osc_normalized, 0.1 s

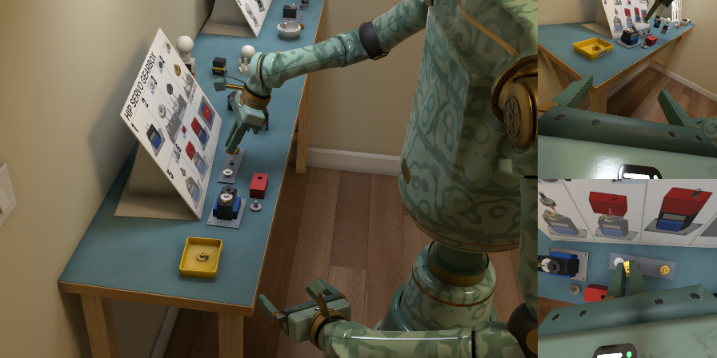R 476 -310 80, 40 6 -91, 16 -99 0, 8. L 366 149 52, 35 -89 -29, -93 -36 -4, 110. Base. Camera 480 1037 982, -6 -80 -60, -100 5 2

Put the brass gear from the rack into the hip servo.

[0.008, 0.136, 0.039, 0.009, 0.006, 0.072, 1.00, 0.000, 0.000, 0.000, 0.000, 0.000, 0.000, -1.00, 0.000, 0.000, 0.000]
